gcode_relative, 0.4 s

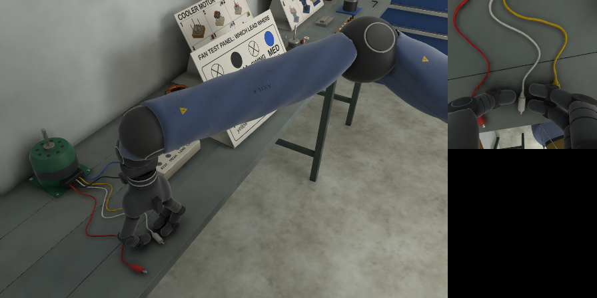R 979 -17 2, 0 0 -100, -49 -87 0, 21, tips 0 -23 159, 15 21 160, -15 21 160. Base. Camera 654 476 725, 23 -74 -63, -96 -29 -1

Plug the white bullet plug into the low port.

G91 G1 X0.0 Y0.0 Z0.0 A0.0 B0.0 C0.0 S9.8
M100 (thumb) 0.0 6.1 -0.3
M100 (index) 0.0 -5.4 -0.4
M100 (middle) 0.0 -4.9 -0.1
